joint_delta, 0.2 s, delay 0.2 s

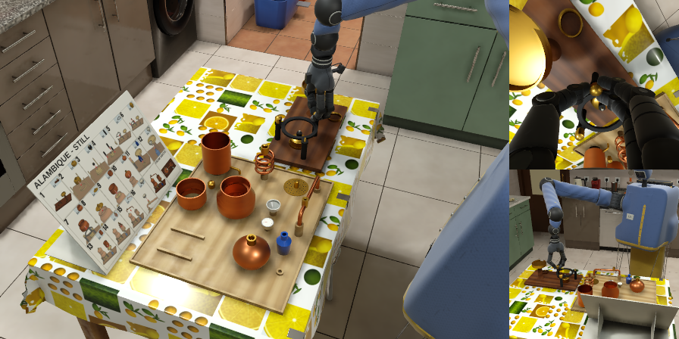R joints 112 43 -118 107 -73 12 -6, 751 -274 110, 0 1 -100, -92 38 0, 9, tips 0 -17 177, 15 15 178, -15 14 178. Torso joints 581. Base. Camera -27 792 1046, 52 -53 -67, -71 -71 0

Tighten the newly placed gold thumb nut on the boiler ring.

R503500498501499502831491t500512495i500493497m500493497 T498 B500500500
